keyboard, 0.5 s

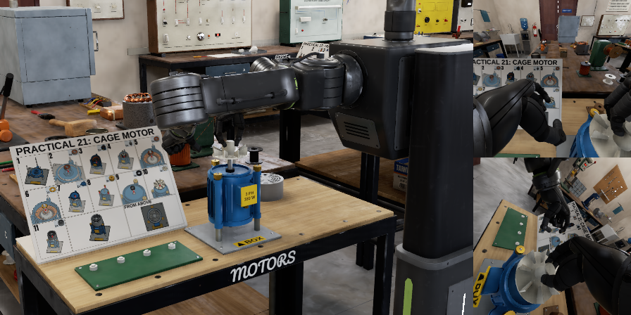R -21 395 1555, 0 100 1, -100 0 -8, 16, tips 13 23 105, 20 53 105, 5 51 106, -8 36 47, -18 35 43. L -126 406 1522, 37 76 53, 81 0 -58, 22, tips 14 -15 91, 13 -64 91, 5 -37 62, -9 -33 55, -18 -33 50. Base. Camera 1412, 0 27 96, 100 1 0

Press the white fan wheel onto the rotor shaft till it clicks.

R> f11 w1 x16 L> x1
